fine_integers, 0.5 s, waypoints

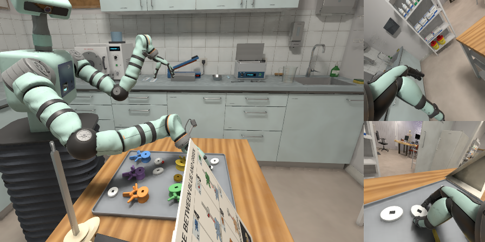R 622 -379 867, 49 11 -87, 22 -97 0, 15, tips 13 19 105, 12 57 106, 5 37 54. L 535 167 1108, 0 0 -100, -100 0 0, 81, tips 13 10 103, 18 -89 104, 3 -90 105. Base. Camera 417 -988 1305, 17 91 -37, 98 -19 -1
62199,-37931,86747,-29584,-3320,-7914,1522,1251,1918,10455,1217,5713,10557,541,3688,5449,53526,16664,110832,-22213,22212,50,8060,1278,1032,10332,1780,-8903,10426,343,-8952,10525,0,0,0

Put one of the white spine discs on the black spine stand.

62108,-37966,92475,-29623,-3353,-7990,114,1239,2472,10348,1317,5168,10456,539,3678,5591,53529,16665,110840,-22213,22212,50,8060,1278,1032,10332,1780,-8903,10426,343,-8952,10525,8,8,2
